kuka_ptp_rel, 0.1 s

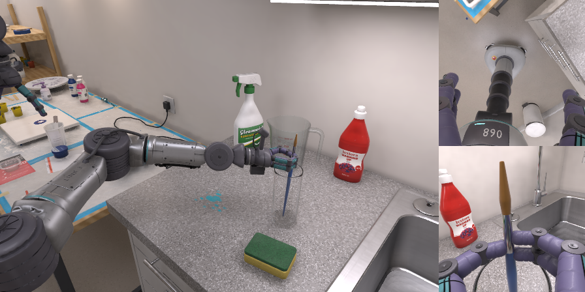R joints 94 7 -81 83 -122 -4 -64, 294 -627 181, 5 -99 -10, -100 -5 2, 2, tips 0 -9 83, 8 5 84, -8 5 84. L joints 132 -14 82 35 129 113 -36, 323 -44 296, 0 0 -100, 0 -100 0, 83, tips 0 50 96, 8 -49 97, -8 -49 97. Torso joints 345. Camera -263 -460 525, 87 0 -48, -2 -100 -3

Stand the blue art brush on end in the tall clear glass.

R: PTP_REL {A1 -0.55, A2 0.09, A3 -0.15, A4 -0.27, A5 0.36, A6 0.19, A7 0.18}
R: GRIP(0.0)
L: PTP_REL {A1 -0.05, A2 -0.27, A3 -0.05, A4 -0.48, A5 -0.06, A6 0.12, A7 -0.20}
